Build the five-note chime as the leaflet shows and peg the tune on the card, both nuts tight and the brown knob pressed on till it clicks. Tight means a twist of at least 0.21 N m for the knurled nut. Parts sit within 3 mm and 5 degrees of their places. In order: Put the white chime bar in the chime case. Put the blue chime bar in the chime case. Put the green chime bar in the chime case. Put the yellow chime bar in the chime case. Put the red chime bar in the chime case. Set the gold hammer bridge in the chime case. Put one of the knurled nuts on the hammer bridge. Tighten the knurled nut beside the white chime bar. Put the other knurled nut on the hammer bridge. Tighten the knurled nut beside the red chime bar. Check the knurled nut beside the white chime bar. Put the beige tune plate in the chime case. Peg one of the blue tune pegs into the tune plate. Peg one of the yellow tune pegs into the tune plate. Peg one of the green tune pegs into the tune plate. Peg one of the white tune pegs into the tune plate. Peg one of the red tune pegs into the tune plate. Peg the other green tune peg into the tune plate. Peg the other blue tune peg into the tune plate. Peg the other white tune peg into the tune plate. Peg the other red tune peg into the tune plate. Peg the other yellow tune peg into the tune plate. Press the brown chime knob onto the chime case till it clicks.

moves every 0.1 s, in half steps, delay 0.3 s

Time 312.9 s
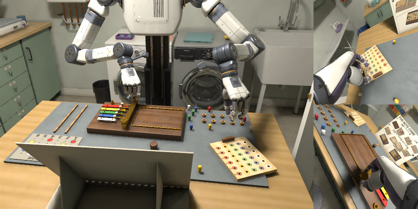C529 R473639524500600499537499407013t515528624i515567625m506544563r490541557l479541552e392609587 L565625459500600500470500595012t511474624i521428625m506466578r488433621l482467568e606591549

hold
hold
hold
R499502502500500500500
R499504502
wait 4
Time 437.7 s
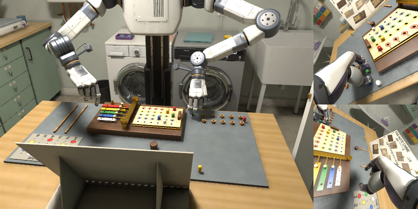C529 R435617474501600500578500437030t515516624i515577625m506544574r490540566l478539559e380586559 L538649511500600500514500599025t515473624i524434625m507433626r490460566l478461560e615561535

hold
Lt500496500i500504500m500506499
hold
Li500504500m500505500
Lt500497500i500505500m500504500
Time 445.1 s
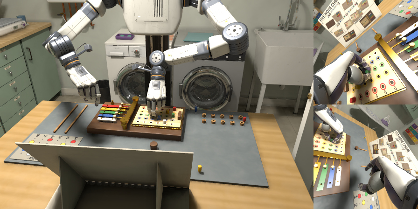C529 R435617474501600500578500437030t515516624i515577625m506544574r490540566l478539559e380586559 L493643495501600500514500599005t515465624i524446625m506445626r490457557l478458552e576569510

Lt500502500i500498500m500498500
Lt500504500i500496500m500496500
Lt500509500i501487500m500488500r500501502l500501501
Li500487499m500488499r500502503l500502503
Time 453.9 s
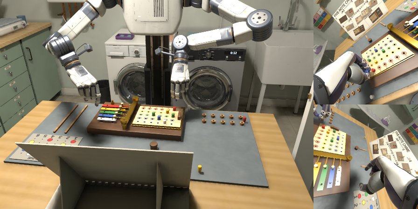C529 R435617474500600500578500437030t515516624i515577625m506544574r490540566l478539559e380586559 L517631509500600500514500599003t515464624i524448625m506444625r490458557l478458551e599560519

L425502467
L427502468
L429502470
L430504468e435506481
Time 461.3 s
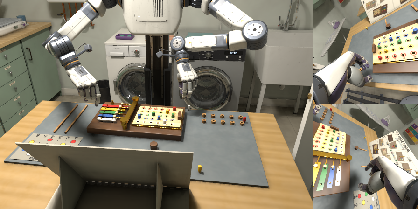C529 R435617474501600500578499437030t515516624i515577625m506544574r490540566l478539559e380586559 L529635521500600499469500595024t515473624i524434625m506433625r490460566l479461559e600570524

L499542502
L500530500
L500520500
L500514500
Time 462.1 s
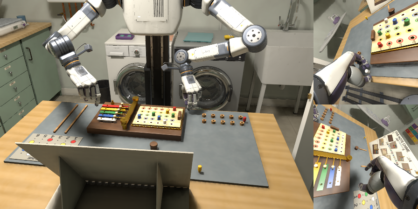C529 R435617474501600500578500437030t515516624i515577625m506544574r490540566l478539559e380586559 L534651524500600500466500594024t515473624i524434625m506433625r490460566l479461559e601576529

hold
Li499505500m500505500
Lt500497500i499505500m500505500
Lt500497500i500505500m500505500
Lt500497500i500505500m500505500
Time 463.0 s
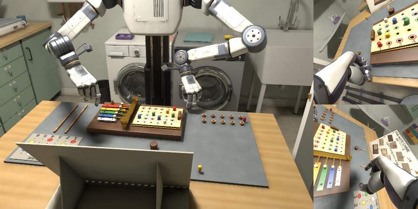C529 R435617474501600500578500437030t515516624i515577625m506544574r490540566l478539559e380586559 L534651524500600500466500594009t515467624i524443626m506443625r490460566l479461559e601576529

Lt501490497i499503498m500504497r500500497l500500497
Lt501489496i499504498l501500497
Li499506498m499506497r500500497
Lt500492498m499506498r500500497l501499497
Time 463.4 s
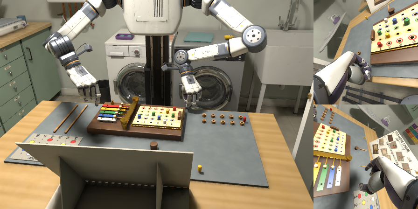C529 R435617474501600500578500437030t515516624i515577625m506544574r490540566l478539559e380586559 L534651524500600500466500594007t515467625i524446626m506444626r490460566l479461559e601576529

Lt500495499i499504499m500505498r500500497
Lr500500497
Lt500493498m500504498r500500497l500500498
Ll500499498
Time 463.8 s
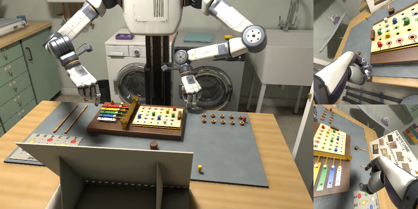C529 R435617474501600500578500437030t515516624i515577625m506544574r490540566l478539559e380586559 L534651524500600500466500594004t515464623i524446625m506444625r490460563l479461556e601576529

hold
Lr499499498l500499499
L501498498
L501494498
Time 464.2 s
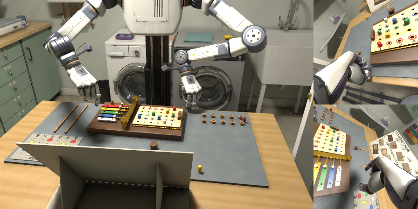C529 R435617474501600500578500437030t515516624i515577625m506544574r490540566l478539559e380586559 L534651524500600500466500594005t515465624i524446625m506444625r491460559l479460553e601576529

L500486500r500498499l500499500
L500480500e502488494
L500470500e503484492
L503464500e506484495
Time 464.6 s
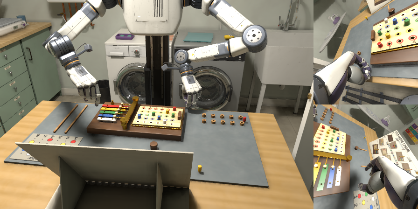C529 R435617474501600500578500437030t515516624i515577625m506544574r490540566l478539559e380586559 L534650523500600500466500594005t515465624i524446625m506444625r490459557l479459552e602575529

L500466500e507488497
L497468500e502490497
L497464498e502486494
L495454497e501484491
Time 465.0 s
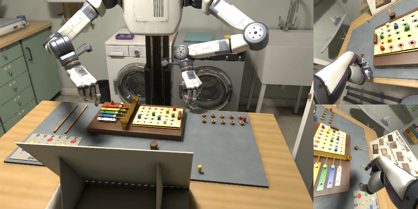C529 R435617474501600500578500437030t515516624i515577625m506544574r490540566l478539559e380586559 L534644523500600500466500594005t515465624i524446625m506444625r490458557l479458552e602573528

L486450485500502500500e494480484
L471452475500508500500
L456468462500512500500
L446486455500516500500
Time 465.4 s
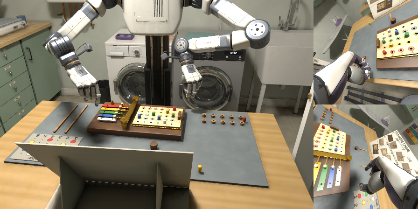C529 R435617474501600500578500437030t515516624i515577625m506544574r490540566l478539559e380586559 L533636523500600500466500594005t515465624i524446625m506444625r490458557l479458552e603570527

L444496451500518500500
L444500451500518500500e462488466
L443502453500518500500
L440502453500518500500
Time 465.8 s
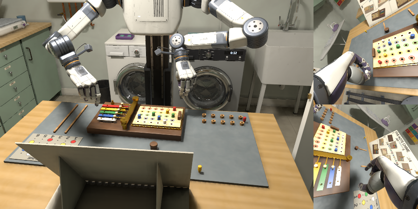C529 R435617474501600500578500437030t515516624i515577625m506544574r490540566l478539559e380586559 L524630515500600500475500597005t515465624i524446625m506444625r490458557l479458552e598567521

L440502453499518502500
L442502454499518502500
L443500453500518500500t501492498m500505498l500500499e461488475
L443498453500518500500t501491497i499504498m500506497e461486475
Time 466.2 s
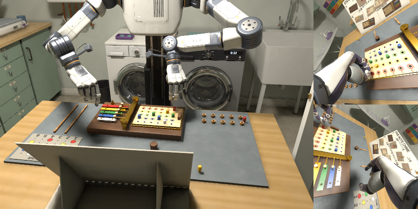C529 R435617474500600500578500437030t515516624i515577625m506544574r490540566l478539559e380586559 L514631507501600500486500599005t515465624i524446625m506444625r490458557l479458552e590566515

L441500452499518502500t501492498r500499499e462488478
L442500454499518502500e464492482
L443500456500518500500t501490497e461492483
L445504457500516500500e461494485
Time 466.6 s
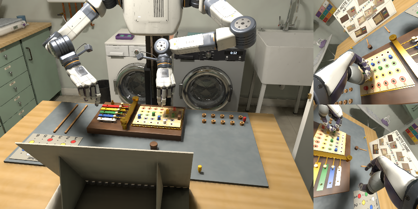C529 R435617474500600500578500437030t515516624i515577625m506544574r490540566l478539559e380586559 L501631496501600500500500600004t515465624i524446625m507444626r490457556l478458551e582564510

L451516461499512502500m499507497e464502489
L463526469499508502500
L475532480
L485528487t500492498m500506497
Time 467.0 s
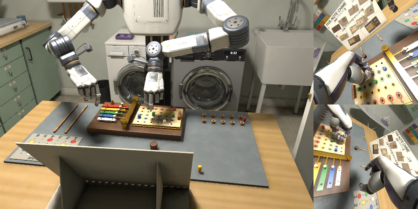C529 R435617474501600500578500437030t515516624i515577625m506544574r490540566l478539559e380586559 L491631488501600500510500599004t515465624i524446625m507444625r490457556l478458551e574562507

L490520493t500494498i499503499m500505497
L495514497
L497508500
hold
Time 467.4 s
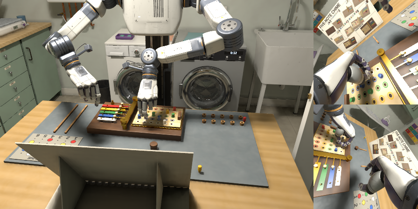C529 R435617474501600500578500437030t515516624i515577625m506544574r490540566l478539559e380586559 L485637483500600500514500599004t516465624i524446625m506445625r490457556l478458551e569565506

L500502500
hold
hold
hold
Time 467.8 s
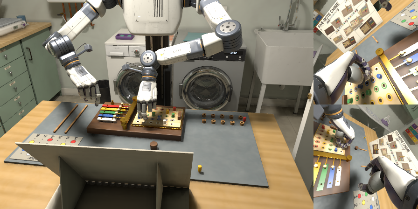C529 R435617474501600500578500437030t515516624i515577625m506544574r490540566l478539559e380586559 L484639483500600500514500599005t515465624i524446625m506445625r490457556l478458551e568566506

L498500499
L500500497502500497500
L498502496
L499504494503500495500
L498506496
L500506497
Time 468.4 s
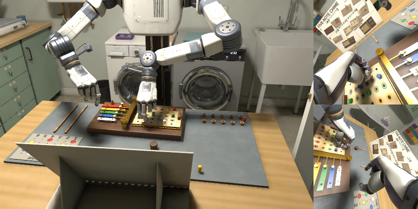C529 R435617474501600500578500437030t515516624i515577625m506544574r490540566l478539559e379586559 L484639483501600501514499599005t515465624i524446625m506445625r490457556l478458551e568566506

L500506500
hold
L500504500
L500506500
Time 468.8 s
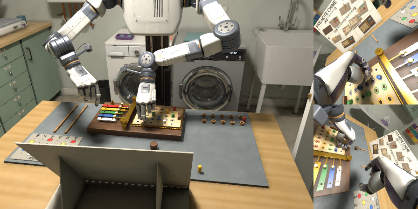C529 R435617474501600500578500437030t515516624i515577625m506544574r490540566l478539559e379586559 L484640482503600502514498599005t515465624i524446625m506445625r490457556l478458551e566566506

L500506500
L500506500
L501508498
L501508498
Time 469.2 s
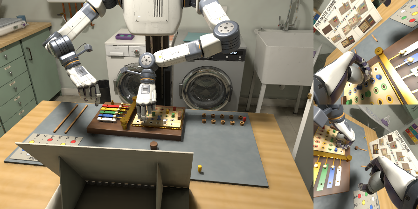C529 R435617474501600500578500437030t515516624i515577625m506544574r490540566l478539559e380586559 L484641482503600502514498599005t515465624i524446625m506445625r490457556l478458551e566567506

L500508500t499493498i499502500l500500501
L500506500
L500506500
L500504500
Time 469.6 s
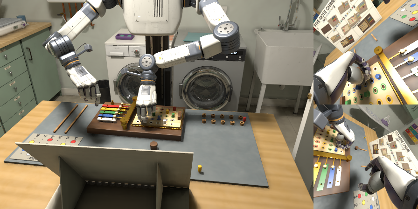C529 R435617474501600500578500437030t515516624i515577625m506544574r490540566l478539559e379586559 L484642482503600502514498599005t515465624i524446625m506445625r490457556l478458551e566567506

hold
hold
L500504500503500500500t500496499i500501499m500503499
Lt500501500i500501500m500501500
Lt500502500i500498500m500498500
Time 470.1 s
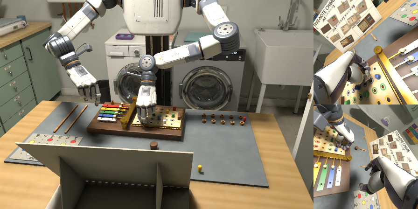C529 R435617474501600500578500437030t515516624i515577625m506544574r490540566l478539559e379586559 L484643482503600502514498599005t515465624i523446626m506445625r490457556l478458551e566568507

Lt500504500i500495500m500496500
Lt500508500i500488500m500489500r500501502l500500501
L500502500t500508500i500486500m500489500r500500504l501503503
Lt500503500i500485500r500501504l500501503
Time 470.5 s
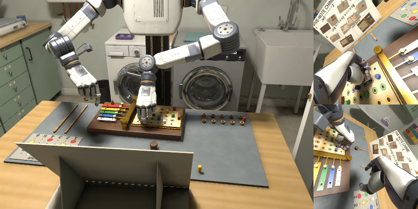C529 R435617474501600500578500437030t515516624i515577625m506544574r490540566l478539559e380586559 L484643482503600503514497599007t515467624i524446626m506444625r490457556l478458551e566568507

Li500488500m500495500r500503504l501502505
Li500492500m500499500r500502504
Li500501501r500500503l501501504
L500500500i500505501r500499503
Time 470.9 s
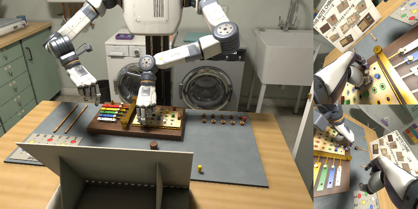C529 R435617474501600500578500437030t515516624i515577625m506544574r490540566l478539559e379586559 L484643483503600503514497599026t515475624i523435625m506433625r490457559l478460554e566568507

L500496500i500506501m500500501r500500502
L500492500l500500501e500488497
L500484497r500501501
L498478499m500501500r500501501
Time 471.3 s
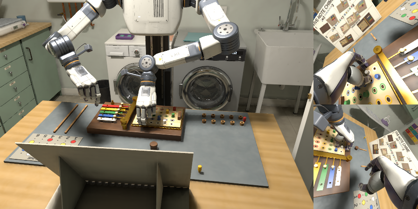C529 R435617474501600500578500437030t515516624i515577625m506544574r490540566l478539559e380586559 L484643482503600503514497599027t515473624i523430625m506433625r490459564l479461559e566568507

L500474500
L503472502499500502500
L509472501496500502500
L522474503496498502500
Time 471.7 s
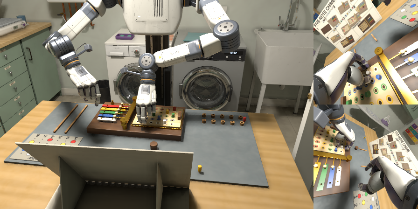C529 R435617474501600500578500437030t515516624i515577625m506544574r490540566l478539559e380586559 L484641482503600503514497599025t515473624i523433626m506433626r490460565l479461559e566566506

L538474505498496503500
L559478507498490503500e556484510
L578488508499486502500e565486516
L586498509500482500500e569490524
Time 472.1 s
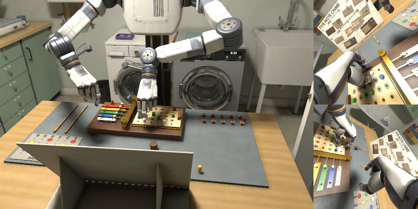C529 R435617474501600500578499437030t515516624i515577625m506544574r490540566l478539559e380586559 L486635482502600501514499599025t515473624i523433626m506433625r490460566l479461560e569564506

L594504509500480500500e571494530
L592504511500480500500e570492532
L594502512500480500500e570492536
L592498511500480500500e567488540
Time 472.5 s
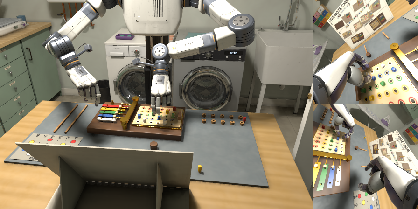C529 R435617474501600500578499437030t515516624i515577625m506544574r490540566l478539559e380586559 L500632484500600500505500600025t515473624i523433626m506433625r490460566l479461560e582561509

L594500512501478498500e567488544
L591502512501480498500e564488545
L588504513500480500500e562486548
L588504513500480500500e558486550
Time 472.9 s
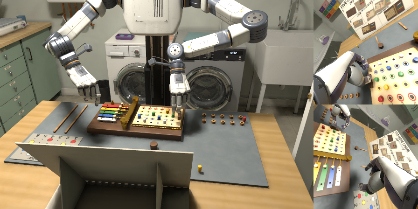C529 R435617474501600500578499437030t515516624i515577625m506544574r490540566l478539559e380586559 L518632486500600499491501600025t515473624i523433626m506433625r490460566l479461560e596559516

L590502514500480500500e555482553
L593502514500480500500
L591498510500480500500
L590500511500480500500
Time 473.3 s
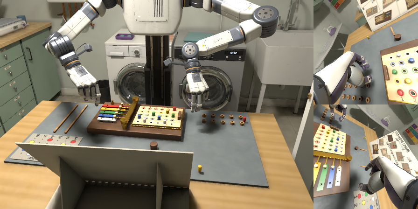C529 R435617474501600500578499437030t515516624i515577625m506544574r490540566l478539559e380586559 L537633489500600500477500597025t515473624i523433626m506433625r490460566l479461560e609557526

L590502511501480498500
L591506512501480498500
L595504510500478500500
L595504510500478500500
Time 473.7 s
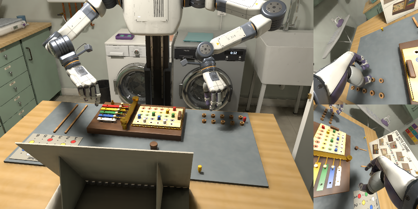C529 R435617474501600500578499437030t515516624i515577625m506544574r490540566l478539559e380586559 L555633491500600499463500593025t515473624i523433626m506433625r490460566l479461560e620553538

L594502512500480500500
L590510511500482500500
L582522511500484500500
L565540509500488500500
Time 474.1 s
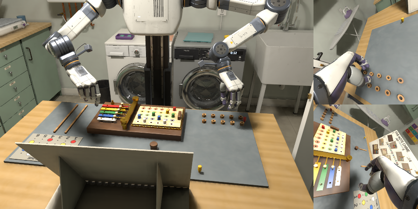C529 R435617474501600500578499437030t515516624i515577625m506544574r490540566l478539559e380586559 L574634493500600500450500587025t515473624i523433626m506433625r490460566l479461560e627549551

L538556505e496506492
L513560499
L501552498
L499538502
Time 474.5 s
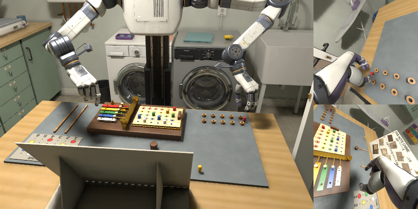C529 R435617474501600500578499437030t515516624i515577625m506544574r490540566l478539559e380586559 L590638496500600500441500580025t515473624i523433626m506433625r490460566l479461560e631546560

L497524500
L500514500
L500506500
hold
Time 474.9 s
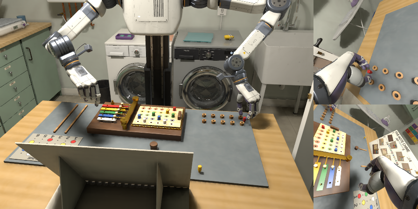C529 R435617474501600500578500437030t515516624i515577625m506544574r490540566l478539559e380586559 L592649496500600500440500580025t515473624i523434626m506433625r490460566l479461560e629549556

L500502500
hold
hold
hold
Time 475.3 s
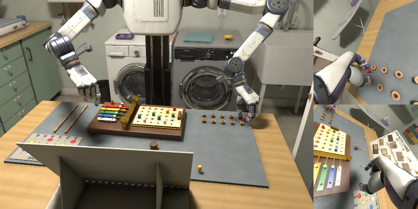C529 R435617474501600500578500437030t515516624i515577625m506544574r490540566l478539559e380586559 L592650496500600500440500580025t515473624i523433626m506433625r490460566l479461560e629550555

L500500497
hold
L498500496
hold
hold
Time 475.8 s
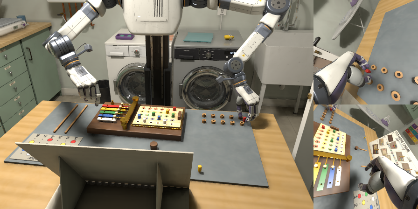C529 R435617474501600500578500437030t515516624i515577625m506544574r490540566l478539559e380586559 L592651495500600500440500580025t515473624i523434626m506433625r490460566l479461560e628550555

hold
Lt500496501i501507500m500505500
hold
Lt500496500i500507499m500505500
Lt500494500i500507500m500506500
Lt500494500i500506500m500505500
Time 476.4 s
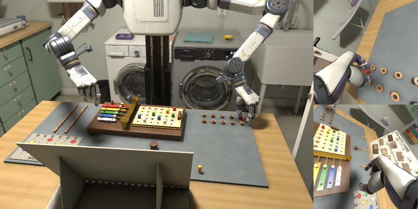C529 R435617474501600500578500437030t515516624i515577625m506544574r490540566l478539559e380586559 L592651495500600500440500580023t515473624i524435626m506434625r490460566l479461560e628550554

Lt500495500i500506500m500506500
Lt500494499i499506499m500506499
Lt500496499i499503499m500502499
Lt501491497i499504498m500502498r500499499l500500499
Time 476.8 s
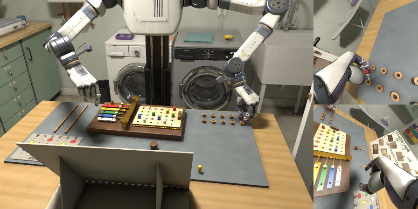C529 R435617474501600500578500437030t515516624i515577625m506544574r490540566l478539559e380586559 L592651495500600500440500580008t515466625i524444626m506442626r490460566l479461560e628550554

Lt502486495i499505498m499504497r500500497l501500497
Lm499505497
Lt501488496i498506498m499507497r500500497l501499497
Lt501490497r500500497l501500497
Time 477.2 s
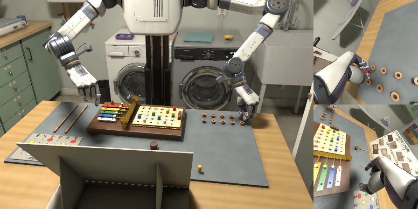C529 R435617474501600500578500437030t515516624i515577625m506544574r490540566l478539559e380586559 L592651495500600500440500580006t515466625i524447626m507444626r490460566l479461560e628550554

Lr500500497
Lr500500497l500500498
hold
Lt500489497r500499497l500499498
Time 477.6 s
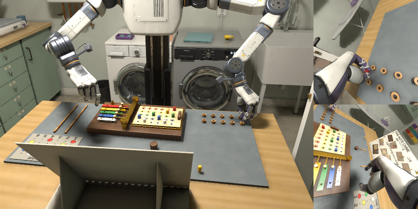C529 R435617474501600500578500437030t515516624i515577625m506544574r490540566l478539559e380586559 L592651495500600500440500580003t515463624i524447626m505443625r490460562l479461556e628550554

hold
hold
Lr499499499l500499499
hold
